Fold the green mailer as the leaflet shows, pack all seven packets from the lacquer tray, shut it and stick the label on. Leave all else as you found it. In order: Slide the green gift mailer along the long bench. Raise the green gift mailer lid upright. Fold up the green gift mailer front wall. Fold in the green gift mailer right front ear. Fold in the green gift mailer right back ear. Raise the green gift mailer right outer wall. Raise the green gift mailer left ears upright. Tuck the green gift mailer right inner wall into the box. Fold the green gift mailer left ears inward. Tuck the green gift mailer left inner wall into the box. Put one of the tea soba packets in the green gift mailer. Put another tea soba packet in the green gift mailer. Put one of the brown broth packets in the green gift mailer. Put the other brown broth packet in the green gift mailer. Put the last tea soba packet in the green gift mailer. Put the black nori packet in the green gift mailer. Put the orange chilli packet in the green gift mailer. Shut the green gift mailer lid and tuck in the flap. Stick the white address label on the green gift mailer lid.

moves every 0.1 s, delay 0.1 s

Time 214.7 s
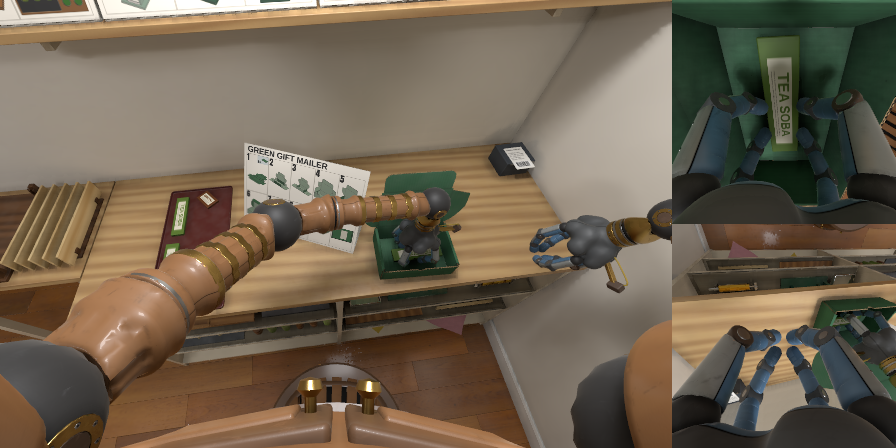C557 R641683343472593522426464557018t500481679i518500678m500519678r481500679e656614222 L563726365500600500576500435054t500537677i539495677m505464676r464505676e466630333 E501557

Lt500501500i501500500m500499500r499500500
Lt500501499i501501500m500498500r498499500
Lt500502500i501502500m499498500r498498500
Lt500503500i502502500m498498500r497498500
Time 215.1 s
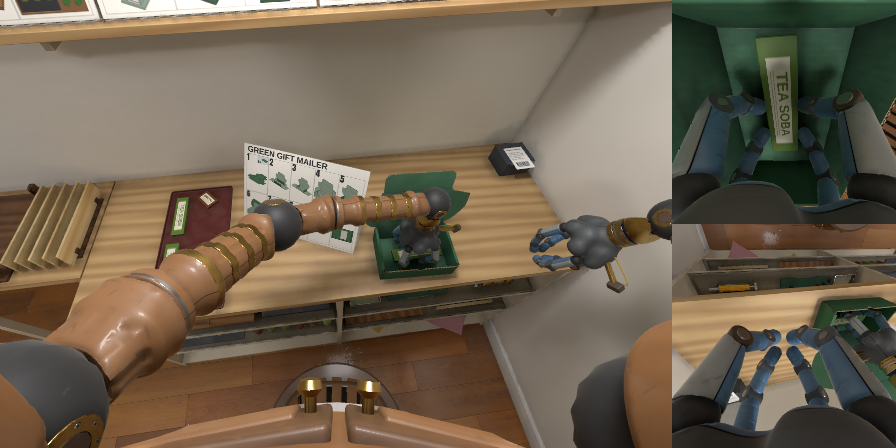C557 R641683343472593522426464557018t500481679i518500678m500519678r481500679e656614222 L563726365500600500576500435059t500540677i541493677m506461677r462506676e466630333 E501557

Lt500510501i510504500m496489501r488496501
Lt500516501i515505501m495483501r482495502
Lt500511501i511504501m497487501r487496502
Li505502501m498493501
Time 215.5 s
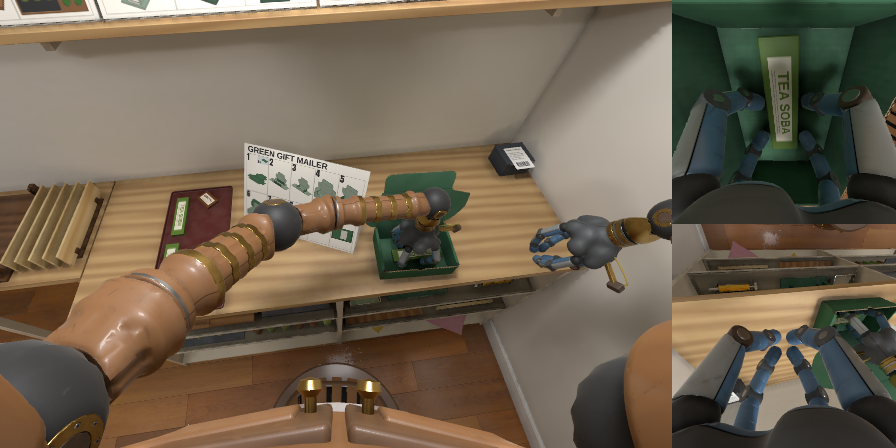C557 R641683343472593522426464557018t500481679i518500678m500519678r481500679e656614222 L563726365500600500576500435084t500553678i552498678m501449678r448501678e466630333 E501557

hold
Li500501500
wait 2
L499495499
L499487499
